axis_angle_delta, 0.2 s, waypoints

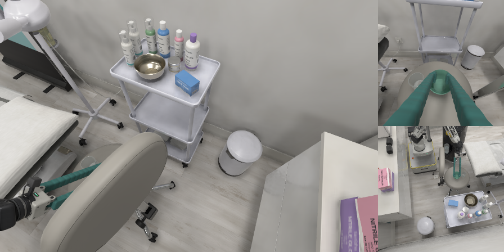R 813 489 641, 65 -10 -76, -16 -99 0, 42. Camera 742 89 1436, 49 18 -85, 42 -91 5

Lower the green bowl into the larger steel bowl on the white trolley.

position: 0.0 0.0 0.0; gripper: 5.7
